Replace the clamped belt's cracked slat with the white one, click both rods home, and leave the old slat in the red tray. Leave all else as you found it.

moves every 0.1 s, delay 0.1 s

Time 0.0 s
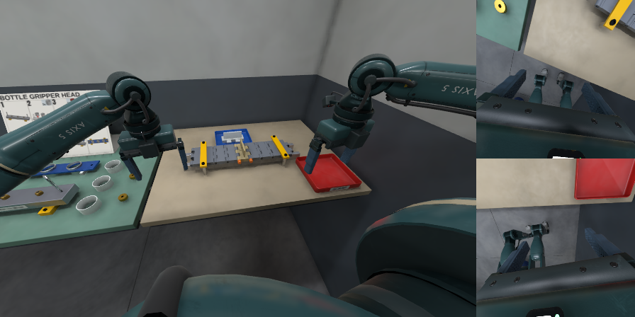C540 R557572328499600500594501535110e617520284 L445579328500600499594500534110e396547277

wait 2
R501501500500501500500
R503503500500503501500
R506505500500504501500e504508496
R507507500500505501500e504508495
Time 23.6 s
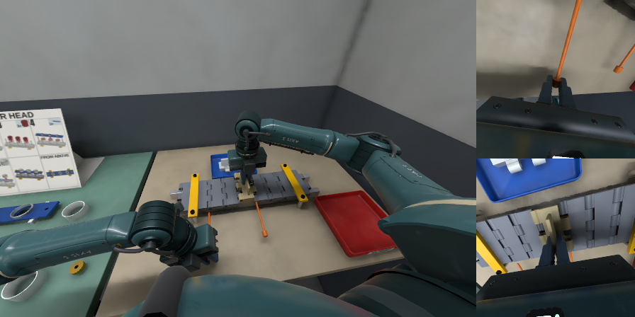C540 R505603345499600500599501517006e576559327 L480615290533594504593466515014e390568268

hold
R500494500
R502487499
R511483495
R520483490
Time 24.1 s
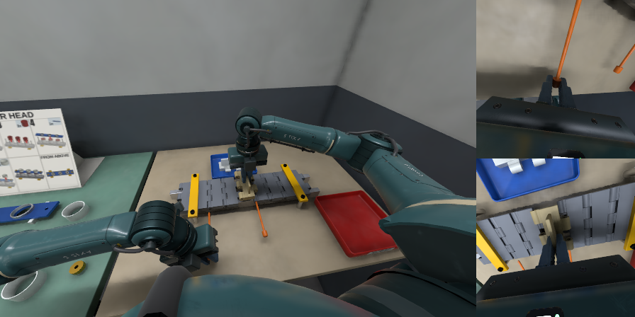C540 R507599344499600500599501517006e578557326 L480615290534594504593466515014e390568268

R527488486
R531494484
R532498483
R530498484
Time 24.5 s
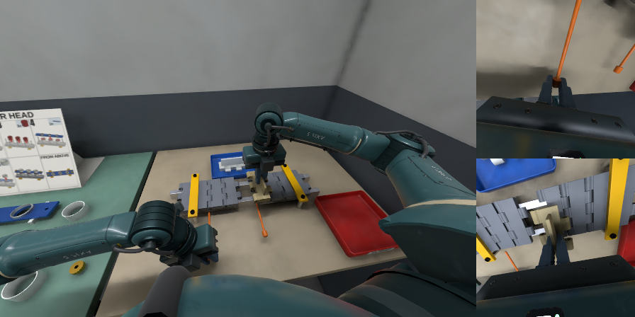C540 R519596338499600501599501517006e591554320 L480615290534594504593466515014e390568268

R524499487
R516499492
R508499496
hold
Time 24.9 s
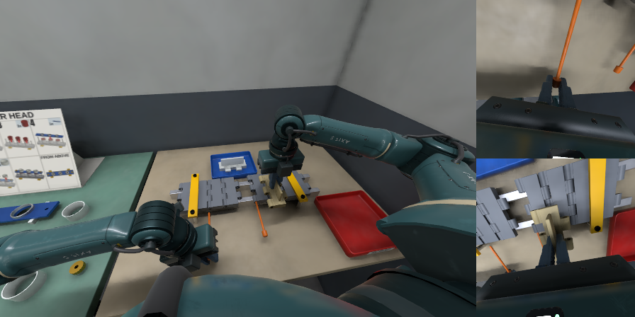C540 R527595334499600501599501517006e597553316 L480615290533594504593466515014e390568268

hold
hold
R501500501 L501500500 B499501500
R504500502 L504500501 B499504500
R508500502 L507500503 B500507500
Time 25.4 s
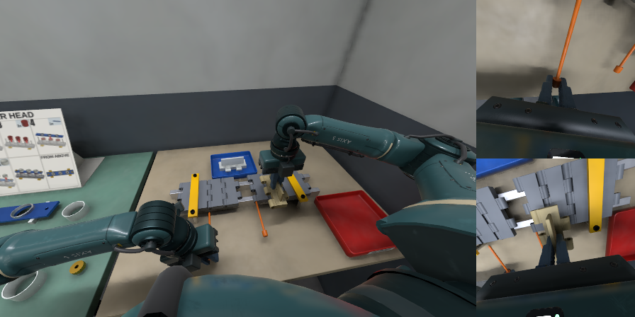C540 R527595334499600500598501517006e598553315 L480615290533594504593466515014e390568268

R510499503 L509500504 B500510500
R511500504 L511500504 B500512500
R510500504 L511500503 B500513500
R509500503 L509500503 B500511500
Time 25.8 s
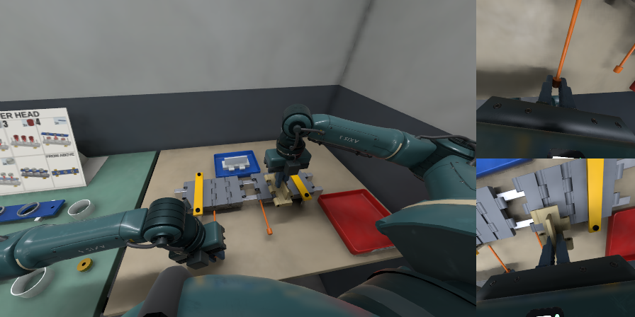C540 R533599331499600500599501517006e603555309 L486619288533594504593466515014e395572268

R507499503 L507500503 B500507500
B500503500
R502500501
hold
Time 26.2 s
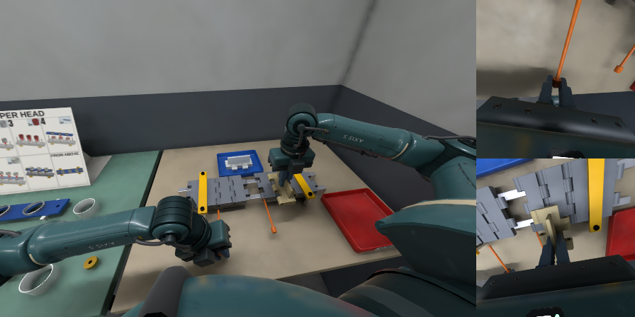C540 R535595333499600500598501517006e605551308 L489616289533594505593466515014e398569270

hold
hold
R503500499
R508500497
R515500494
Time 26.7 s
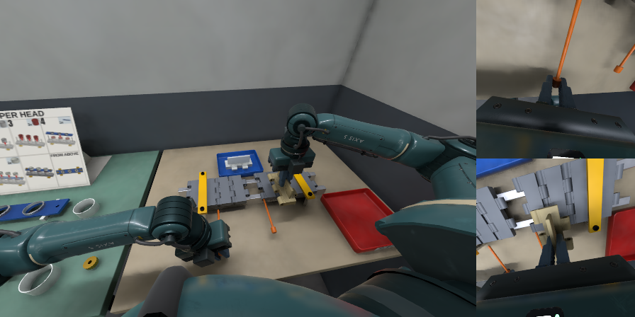C540 R536595332499600500598501518006e606551306 L488616289533594505593466515014e398569269

R523501491
R530502488
R536502486
R539502486
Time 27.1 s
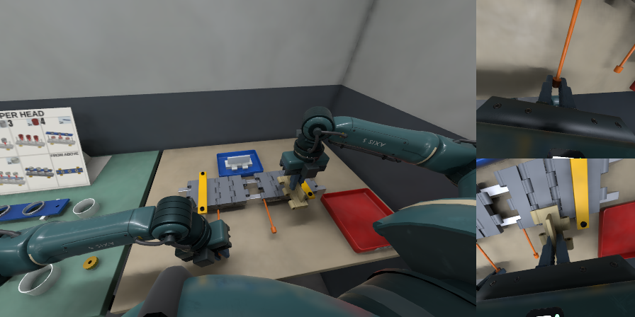C540 R547596328499600501598501518006e616546295 L489615289534594505593466515014e398569269

R540502485
R541502486
R543502489
R544502492
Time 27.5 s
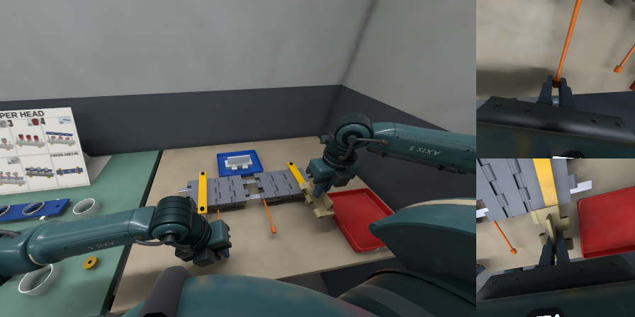C540 R562597323499600501598501518006e623538280 L488615289534594505593466515014e397569269

R543504495
R543506497e504483467
R542508498e502487472
R535517499e501492482
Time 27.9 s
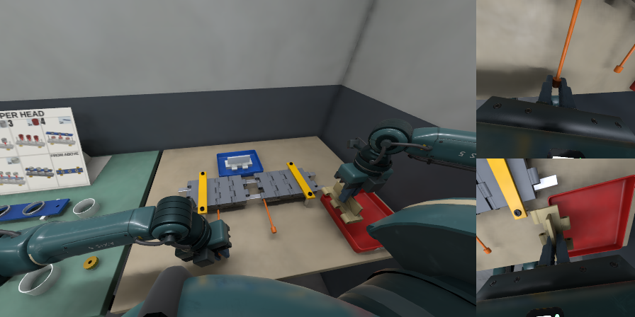C540 R581599320499600500598501518006e627529264 L488616289534594505593466515014e398569269

R526526499e500496493
R514529500e500500502
R505526500
R500518500
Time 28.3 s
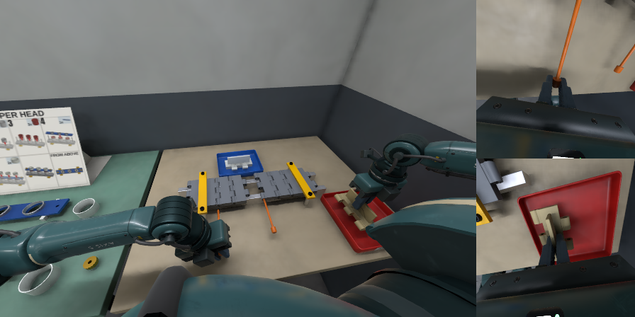C540 R592610320499600500598501518006e627527261 L488615289533594505593466515014e397569269

R500511500
hold
hold
R499500500
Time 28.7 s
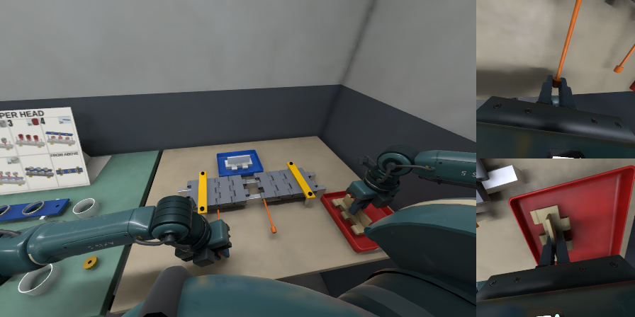C540 R593614320499600500598501517006e627527262 L488615289533594505593466515014e398569269

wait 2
R500501500
R500502500
R500503500
R500503500
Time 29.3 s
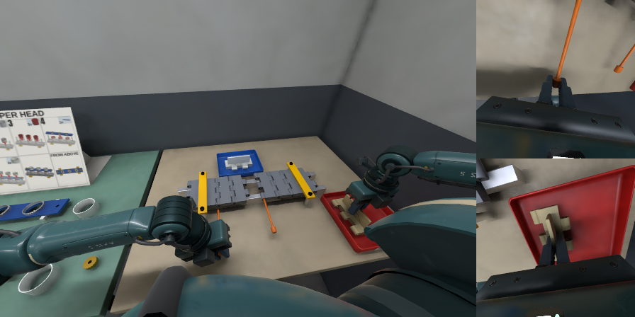C540 R592615320499600500598501518006e627527262 L488615289533594505593466515014e398569269

R500503500
R500502500
R500502500
R501503500
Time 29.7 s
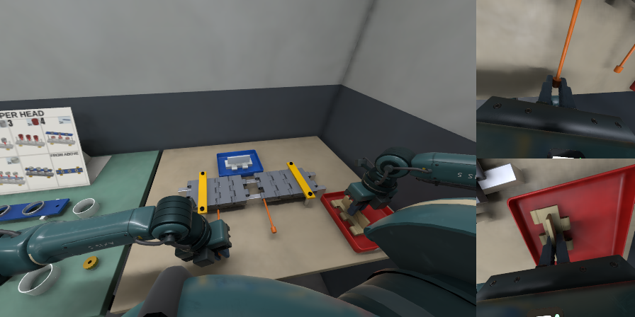C540 R592616320499600500598501517006e627528263 L488615289533594505593466515014e398569269

R500500500
hold
hold
hold
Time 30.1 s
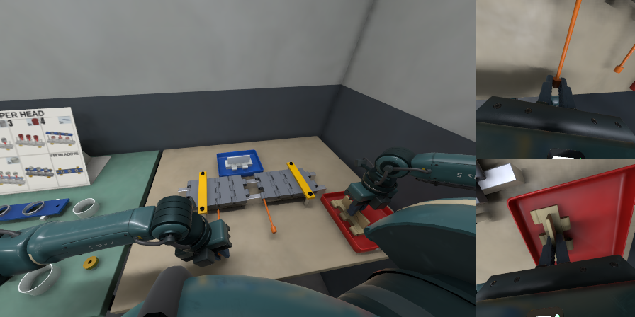C540 R592616320499600500598501517006e627528263 L489615289533594505593466515014e398569269

hold
hold
R500500500500500500524
hold
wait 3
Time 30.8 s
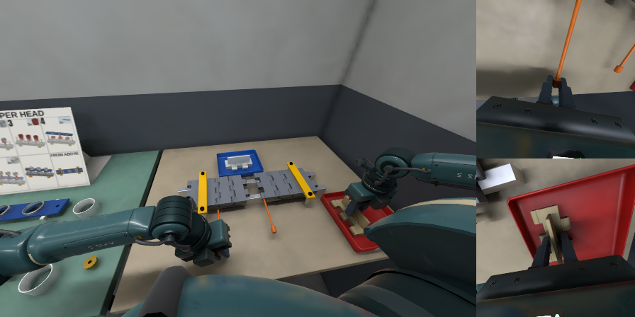C540 R592616320499600500598501517027e627528263 L488615289533594505593466515014e398569269

hold
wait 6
R500498501
R501495501
R501491500
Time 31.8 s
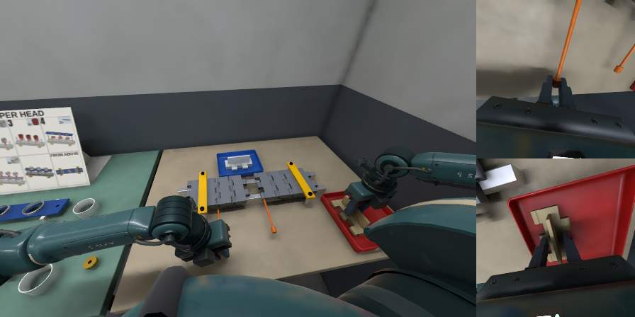C540 R592615320499600500598501518030e627528263 L488615289533594505593466515014e398569269

R500488500
R500483500
R500479500
R499473501
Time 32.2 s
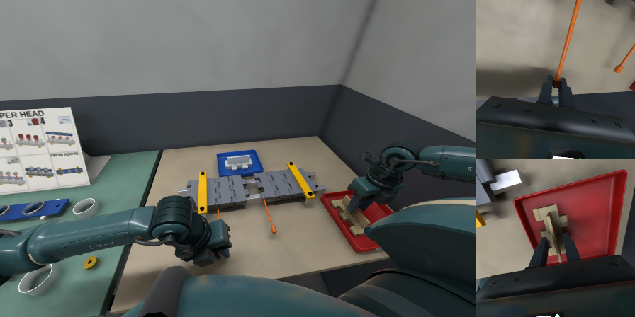C540 R593608320499600500598501517030e627526260 L488615289533594505593466515014e398569269

R497470502500501500500
R489471506500506500500
R481476512500511500500
R472486519500515500500
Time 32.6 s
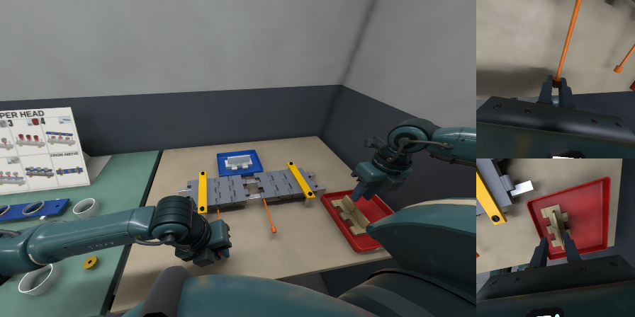C540 R589597322499600501599500512030e627526259 L488615289533594505593466515014e398569270

R467496524500517500500
R464501524499518500500
R464502524500518500500
R464502524500518500500
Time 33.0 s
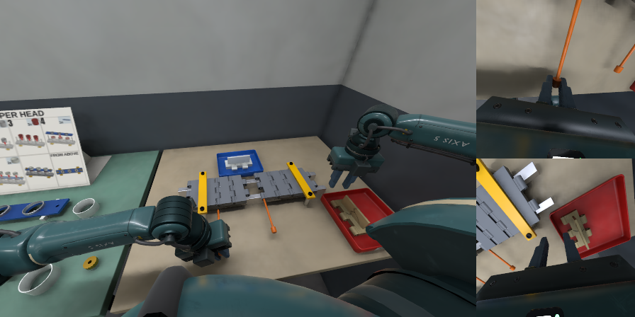C540 R573595333500600500599500483030e624537279 L488615289533594505593466515014e398569269

R464502525500518500500
R464501525500518500500
R464501524501517500500
R464501524501517500500e474515535
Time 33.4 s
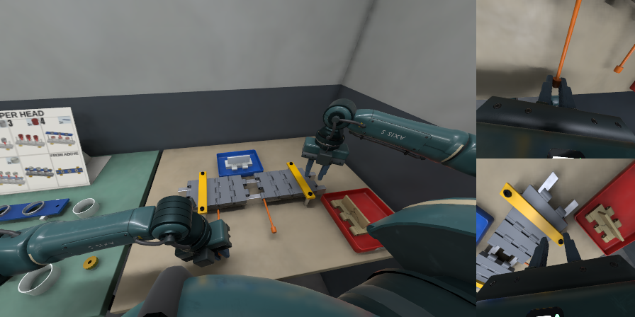C540 R558596343500600500591500458030e615548296 L488615289533594505593466515014e398569269

R464501524501518500500
R464501524500518500500
R464502523500518500500
R464501524501518500500
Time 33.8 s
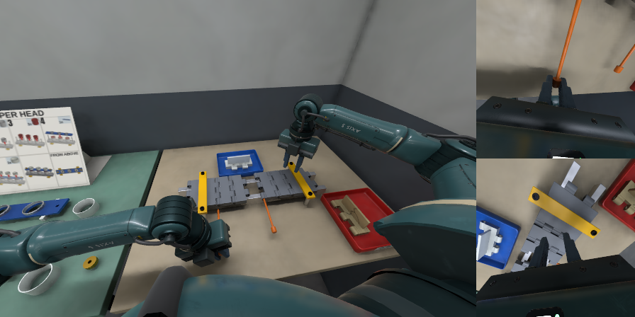C540 R544596352500600500578500438030e605552307 L488615289533594505593466515014e398569270

R464500524501517500500
R464500524500517501500
R463501524500518501500
R464501524501518500500
